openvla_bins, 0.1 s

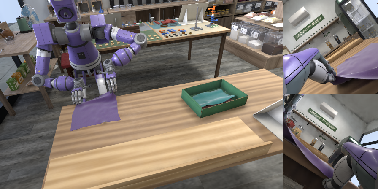R -403 58 1131, 22 92 -31, 8 -34 -94, 47, tips 15 16 124, 21 78 125, 4 78 125, -13 79 122. L -194 -21 1115, 19 98 -4, -13 7 99, 0, tips 14 -41 125, 22 -51 126, 3 -50 125, -13 -47 122. Base. Camera 658, -7 -82 -57

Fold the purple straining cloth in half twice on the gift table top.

128 127 128 128 128 128 118 128 127 128 128 128 128 128 129 128 128 127 128 128 128 128 128 128 128 0 128 128 128 128 128 128 128 128 128 128 128 128 128 128 128
